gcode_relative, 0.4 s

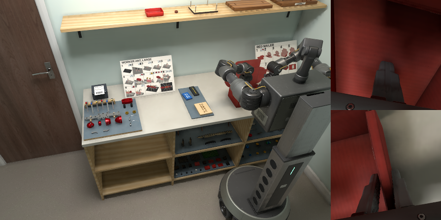R 486 -168 841, 29 1 -96, -5 -100 -3, 20. L 495 -25 816, 0 -14 -99, 100 -4 1, 0. Base. Camera -802 983 2037, 72 -20 -66, -27 -96 0

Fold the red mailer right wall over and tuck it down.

T1 G91 G1 X0.7 Y-1.1 Z4.2 A0.0 B0.0 C0.0 S10.2
T2 G91 G1 X0.1 Y0.3 Z0.0 A0.0 B0.0 C0.0 S0.1
